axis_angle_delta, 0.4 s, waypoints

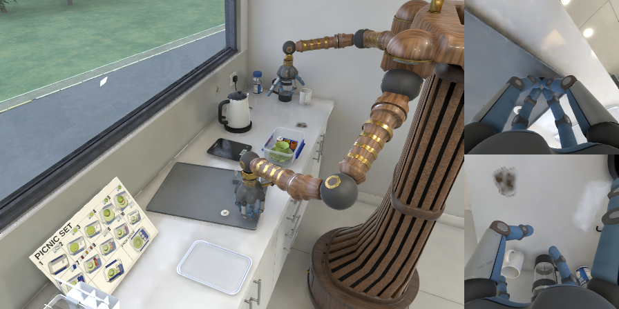R 695 -538 169, -1 2 -100, 85 -53 -2, 53, tips 0 -37 179, 146 0 158, 0 36 179, -146 0 157. L 545 450 31, 0 0 -100, -100 0 0, 8, tips 0 14 178, 13 0 179, 0 -14 179, -14 0 179. Base. Camera 151 1445 1102, 35 -74 -57, -91 -42 -2

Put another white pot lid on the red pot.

right position: 0.0 0.0 0.0; gripper: 5.3; thumb: 0.0 0.0 0.0; index: 0.1 0.0 0.0; middle: 0.0 0.0 0.0; ring: 0.0 0.0 0.0
left position: 0.0 -0.2 4.4; gripper: 0.0; thumb: 0.0 -0.6 -0.4; index: -1.0 0.0 -0.6; middle: 0.0 1.0 -0.6; ring: 1.0 0.0 -0.6
base: 0.0 0.0 0.0
